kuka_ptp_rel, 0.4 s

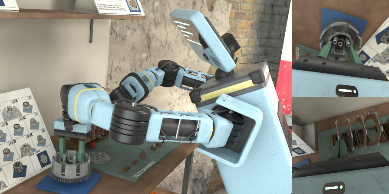R joints 129 -4 -106 79 -121 77 -85, 621 74 109, 70 -7 -71, -9 -100 0, 2. L joints 131 56 -102 95 -82 89 136, 531 343 96, 0 0 -100, 99 14 0, 52. Torso joints 406. Base. Camera -59 1377 602, 31 -92 -24, -94 -34 9

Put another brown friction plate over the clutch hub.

R: PTP_REL {A1 2.02, A2 0.35, A3 1.60, A4 0.92, A5 1.87, A6 1.59, A7 -0.90}
R: GRIP(0.0)
L: PTP_REL {A1 2.61, A2 -0.56, A3 0.29, A4 -0.62, A5 1.91, A6 2.19, A7 -0.50}
SET_torso({t1 1.3})
